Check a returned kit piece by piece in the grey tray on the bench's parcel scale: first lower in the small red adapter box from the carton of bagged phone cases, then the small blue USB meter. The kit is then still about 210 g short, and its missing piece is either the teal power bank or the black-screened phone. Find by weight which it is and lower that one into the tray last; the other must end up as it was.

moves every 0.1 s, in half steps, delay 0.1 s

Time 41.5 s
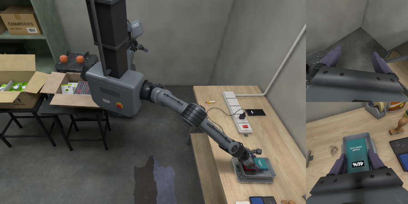C545 R669762387577564500499500400065e560666395 L488731661556564552568500426094e452744557

R506536498500500500500
R502526499500500500514
R501514497500500500507
hold
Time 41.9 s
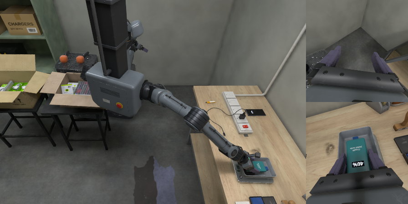C545 R671770387577564500500500400065e564672395 L488731661556564552568500426094e452744557

hold
hold
hold
hold
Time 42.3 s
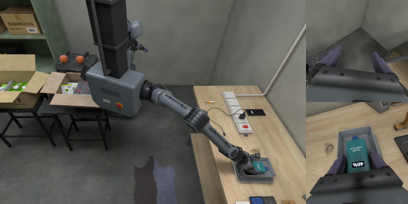C545 R671770386577564500500500400072e564673395 L488731661556564552568500426094e452744557

hold
R498476501
R496450501500500500504
R477436501499502503500
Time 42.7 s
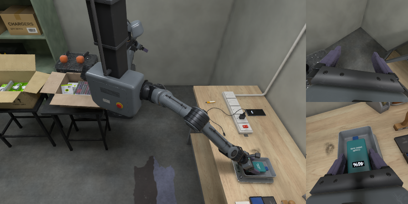C545 R671768387577564500500500400072e563671395 L488731661556564552568500426094e452744557

R453432505499502503512
R422440506499504503500e442420507
R399454507501504504513e455404534
R398462510501504504500e474402555
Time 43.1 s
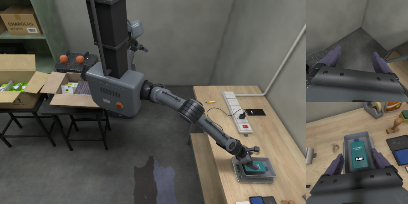C545 R661754387576565498498500400084e553656396 L489731661556564552568500426094e452745557

R409468507502504503503e496412570
R427474505501504502500e514432572
R447482504e522454562
R472490502e515478538
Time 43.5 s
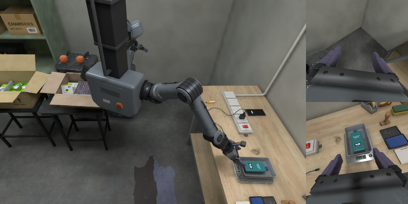C545 R641747389574567495494500400094e551637410 L488731661556564552568500426094e452745557

R490498499501500502500
hold
hold
hold
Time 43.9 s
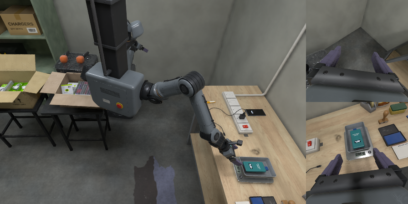C545 R637746389574567495494500400094e553634415 L488731661556564552568500426094e452745557

hold
hold
hold
hold
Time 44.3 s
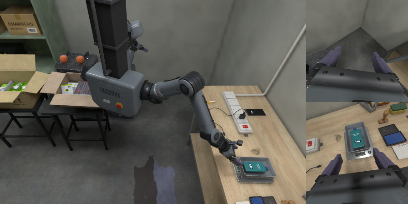C545 R637746389574567495494500400094e553634415 L488731661556564552568500426094e452745557

hold
hold
hold
hold
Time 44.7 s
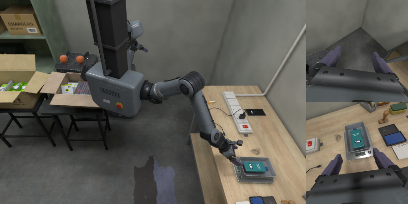C545 R637746389574567495494500400094e553634415 L488731661556564552568500426094e452745557

done
